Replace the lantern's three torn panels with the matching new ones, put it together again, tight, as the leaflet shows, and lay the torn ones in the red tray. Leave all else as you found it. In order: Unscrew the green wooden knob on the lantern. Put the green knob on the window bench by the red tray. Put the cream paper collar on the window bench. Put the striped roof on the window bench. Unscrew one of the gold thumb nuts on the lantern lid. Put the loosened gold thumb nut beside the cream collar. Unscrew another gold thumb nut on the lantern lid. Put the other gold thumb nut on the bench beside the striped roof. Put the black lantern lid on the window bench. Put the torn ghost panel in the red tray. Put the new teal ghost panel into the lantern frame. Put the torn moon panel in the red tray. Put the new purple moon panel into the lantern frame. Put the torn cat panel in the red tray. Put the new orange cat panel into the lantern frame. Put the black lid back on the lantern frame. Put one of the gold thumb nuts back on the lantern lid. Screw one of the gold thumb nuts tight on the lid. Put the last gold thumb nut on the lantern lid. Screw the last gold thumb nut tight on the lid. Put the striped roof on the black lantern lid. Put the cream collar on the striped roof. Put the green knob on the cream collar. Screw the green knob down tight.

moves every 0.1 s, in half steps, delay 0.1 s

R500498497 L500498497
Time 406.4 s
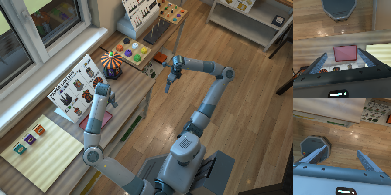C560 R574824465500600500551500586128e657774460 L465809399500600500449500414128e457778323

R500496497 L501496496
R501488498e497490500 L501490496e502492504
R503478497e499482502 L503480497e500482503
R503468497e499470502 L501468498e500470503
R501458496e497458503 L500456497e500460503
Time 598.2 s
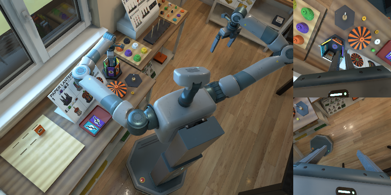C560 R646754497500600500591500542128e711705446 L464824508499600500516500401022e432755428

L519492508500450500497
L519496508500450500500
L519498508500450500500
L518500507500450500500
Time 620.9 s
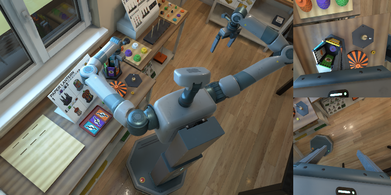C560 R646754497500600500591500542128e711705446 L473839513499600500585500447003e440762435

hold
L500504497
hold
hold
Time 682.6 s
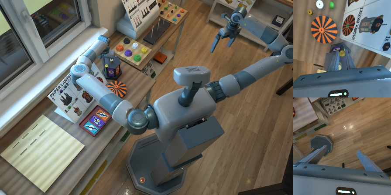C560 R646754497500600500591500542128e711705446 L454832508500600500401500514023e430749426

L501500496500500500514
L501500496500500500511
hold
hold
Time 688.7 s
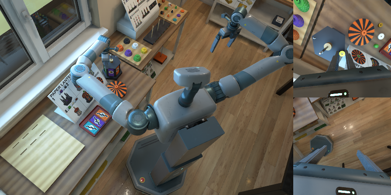C560 R646754497500600500591500542128e711705446 L454832507500600500502500400023e430749426

L498502499500642500500
L498502499500644500500
L500502497500644500500
L500502497500644500500
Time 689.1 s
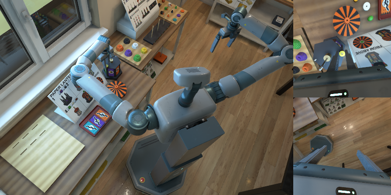C560 R646754497500600500591500542128e711705446 L454832507500600500430500428023e430750426

L500502497500644500500e505502507
L500502497500622500500
L500500497500580500500
hold
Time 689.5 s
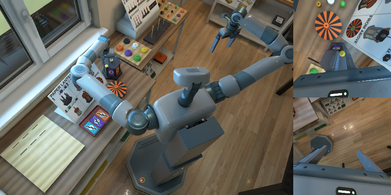C560 R646754497500600500591500542128e711705446 L454832507500600500400500496024e430750426

hold
hold
hold
L500500497500504500514
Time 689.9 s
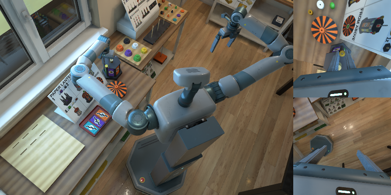C560 R646754497500600500591500542128e711705446 L454832507500600500401500513023e430750427

L500500497500502500513
hold
hold
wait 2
L502470494500492500500
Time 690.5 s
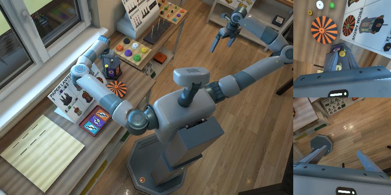C560 R646754497500600500591500542128e711705446 L454832507500600500401500514036e430750427

L507448485500486500500
L519442459502480501500
L534460429500476500504
L544490406500468500500
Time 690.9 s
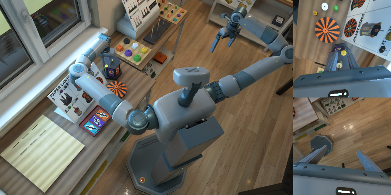C560 R646754497500600500591500542128e711705446 L456826504500600500400500506036e429747425

L550514395500460500497
L554536391498454499500e465510449
L555548392498452499500e471516454
L554556391500452497500
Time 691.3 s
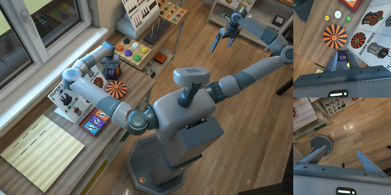C560 R646754497500600500591500542128e711705446 L463828488499600501401499484038e423746416

L551562394500452497500
L550566395498452499500
L549566397498452499505
L552564399498452499500
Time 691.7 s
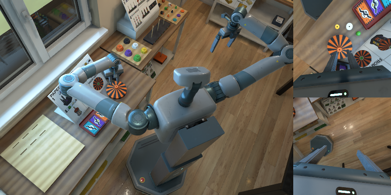C560 R646754497500600500591500542128e711705446 L472838472499600501409500459041e418750409

L553562398498452499497
L554564399500452497500e495550478
L553568404501454498500e498556480
L542576423500462500500e502556488
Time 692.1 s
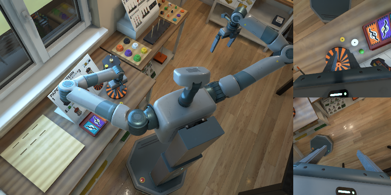C560 R646754497500600500591500542128e711705446 L480848456499600500423500436040e417758405

L531582445500474500500
L518572470498486499500
L507558485
L502534494
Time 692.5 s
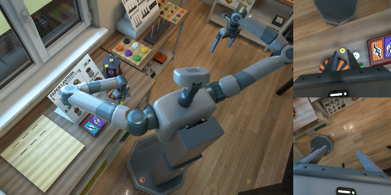C560 R646754497500600500591500542128e711705446 L485861447499600500433500425040e417767403

hold
hold
hold
hold
L497512497
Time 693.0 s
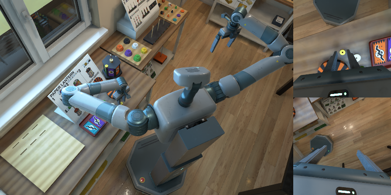C560 R646754497500600500591500542128e711705446 L485864447500600500434500425040e418770403

L495522496
L497528495
L498522496
hold
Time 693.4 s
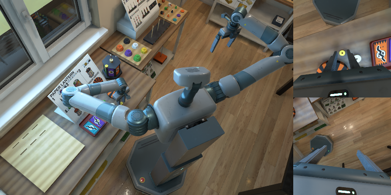C560 R646754497500600500591500542128e711705446 L485867447500600499434500425040e418771403

hold
hold
L500500497503500500460
hold
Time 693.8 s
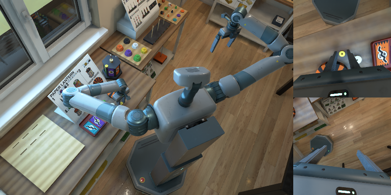C560 R646754497500600500591500542128e711705446 L485869447500600500434500425040e418772403

hold
L500500497500500500500
hold
hold
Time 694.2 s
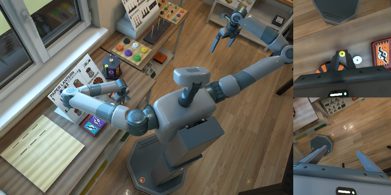C560 R646754497500600500591500542128e711705446 L485869447500600501434500425023e418773402

L497468503500498500500
L495434512500494500500
L490404533500482500500
L486392556500468500500e497438521
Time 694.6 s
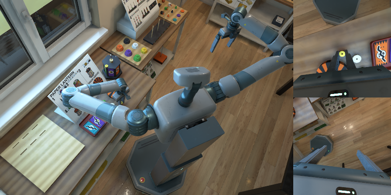C560 R646754497500600500591500542128e711705446 L485865447500600500434500425023e418771403

L483396575500458500500e504436532
L484402584500452500500
L484408584500450500500
L484408584500448500500
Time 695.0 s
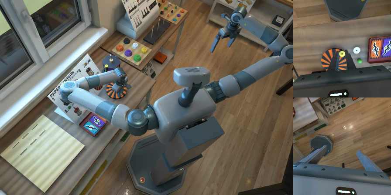C560 R646754497500600500591500542128e711705446 L482849458500600500451500413023e418761407

L483410585500448500500
L484412586500448500500
L482416589500450500500
L482418595502450501500
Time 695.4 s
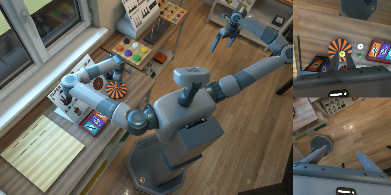C560 R646754497500600500591500542128e711705446 L480834472500600499478499402023e421754413

L479424595502450501500
L478426600502448501500
L478430602503448500500
L479432608503448500500
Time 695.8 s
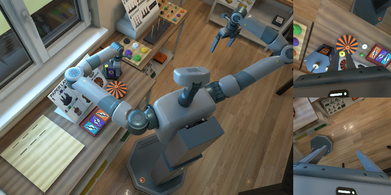C560 R646754497500600500591500542128e711705446 L477822488500600499506499400023e426748421

L482436608502450501500e558462565
L482440608502450501500
L482444608502450501500
L480454609502448501500
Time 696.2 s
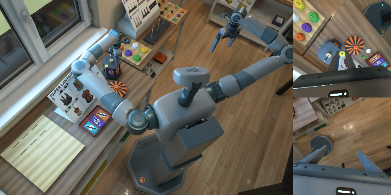C560 R646754497500600500591500542128e711705446 L474812505500600499534499406023e434742430

L479470611502450501500
L477492607503452503500
L481530584503464503500
L486566556503476503500
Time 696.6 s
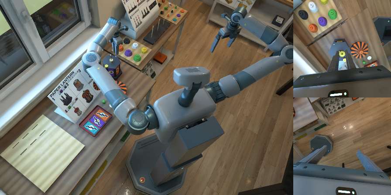C560 R646754497500600500591500542128e711705446 L471806523501600498559498419023e447740442

L491588526503488503500
L494588510
L497570500
L498548499503494500500
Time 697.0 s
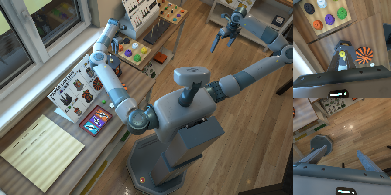C560 R646754497500600500591500542128e711705446 L470818531500600499568500426023e454746447

L500526497500464500500
L500510497500428500500
L500502497500402500500
L498500496500396500500
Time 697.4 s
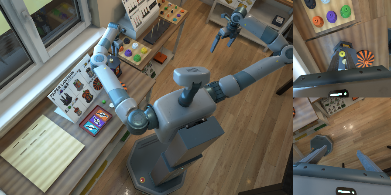C560 R646754497500600500591500542128e711705446 L470824531500600499578500438023e455750447

L498500496500422500500
hold
hold
hold
